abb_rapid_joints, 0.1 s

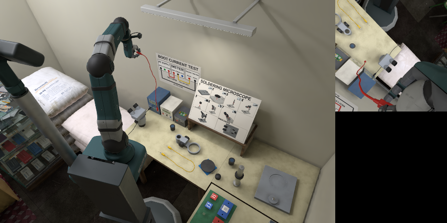R joints -12 14 82 66 -145, 620 90 1477, 77 -18 -61, -52 35 -78, 1, tips 16 35 125, 16 57 126, 7 45 62. Torso joints 891. Base. Camera -416 -466 2156, 64 26 -72, 28 -96 -9
MoveAbsJ [-12.4,14.2,81.9,65.8,-145.0], vmax, fine, tool0;
g_MoveTo 1.1;
Set_thumb [15.5,34.7,124.6];
Set_index [16.5,56.9,125.9];
Set_middle [6.7,44.8,62.4];
Set_torso [891.1];
Set_base [0.0,0.0,0.0];

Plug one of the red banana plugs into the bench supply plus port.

MoveAbsJ [-12.4,14.2,81.3,66.4,-145.0], vmax, fine, tool0;
g_MoveTo 0.0;
Set_thumb [16.7,44.7,121.2];
Set_index [17.2,46.8,122.0];
Set_middle [6.6,44.8,62.4];
Set_torso [866.5];
Set_base [-0.1,0.0,0.0];
